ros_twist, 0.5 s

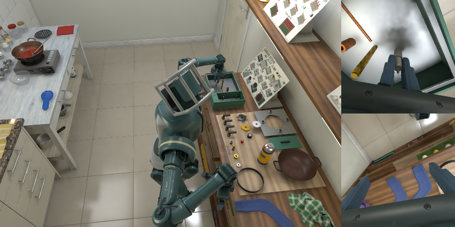R 271 -365 297, 0 0 -100, 0 100 0, 110. L 244 691 69, 0 0 -100, -87 50 0, 13. Base. Camera 139 -852 1390, -12 65 -75, 99 16 -1

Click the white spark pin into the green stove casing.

right_twist: {linear: {x: 0.000, y: 0.000, z: 0.000}, angular: {x: 0.00, y: 0.00, z: 0.00}}
right_gripper: {position: 0.110}
left_twist: {linear: {x: 0.000, y: -0.001, z: 0.002}, angular: {x: 0.00, y: 0.00, z: 0.00}}
left_gripper: {position: 0.011}
cmd_vel: {linear: {x: 0.000, y: 0.000}, angular: {z: 0.000}}
